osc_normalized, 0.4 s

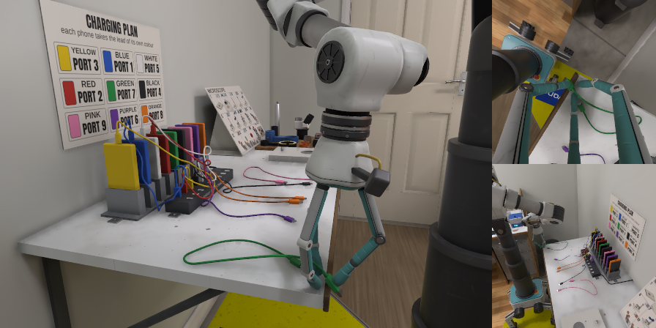R 235 143 14, 7 0 -100, 100 0 7, 22, tips 0 -17 198, 15 9 199, -15 9 199. Base. Camera 214 562 286, 30 -92 -25, -95 -30 -2

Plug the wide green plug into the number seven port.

[-0.011, 0.000, 0.001, -0.005, -0.217, 0.007, 0.74, 0.000, -0.004, 0.016, 0.000, 0.000, 0.000, 0.000, 0.000, 0.000, 0.000, 0.000, 0.000]
